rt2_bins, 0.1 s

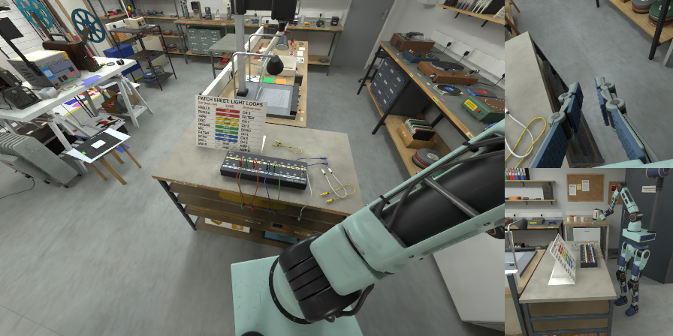R 235 -570 1072, 64 -47 -61, -60 -80 0, 22. Base. Camera -4 123 1588, 64 -10 -76, -16 -99 0

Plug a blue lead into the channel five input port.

0 131 129 127 128 129 132 215 128 128 128
